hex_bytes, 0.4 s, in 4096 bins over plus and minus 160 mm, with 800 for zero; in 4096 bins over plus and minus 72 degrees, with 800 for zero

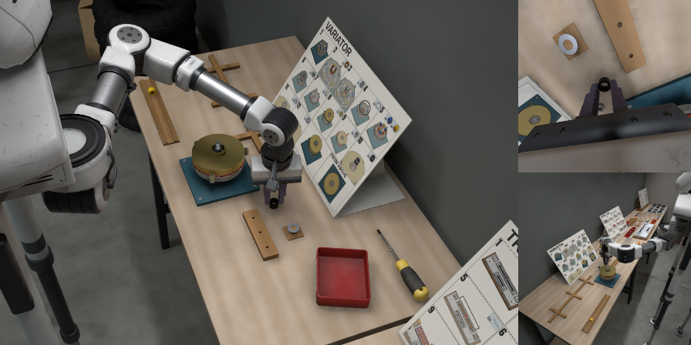R 63 1109 991, 0 100 0, -100 0 -9, 21. Base. Camera 1982, 2 72 70, 100 -3 0

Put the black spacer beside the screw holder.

7FA7FD850800800800FED800800800
